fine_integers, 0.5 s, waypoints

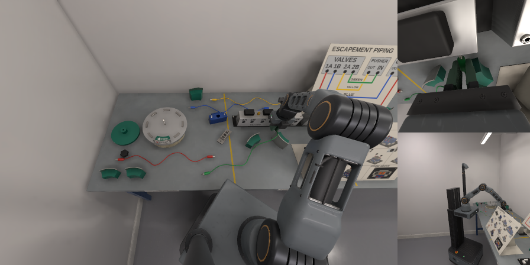R 558 128 68, -1 1 -100, 58 -82 -1, 12. Base. Head 35 60. Camera -6 205 734, 41 29 -87, 57 -82 0
55753,12772,6765,-29862,-9529,53,1156,0,0,0,6123,10480

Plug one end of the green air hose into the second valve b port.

56343,13288,5561,-29862,-9534,32,0,-6,0,-3,6119,10479
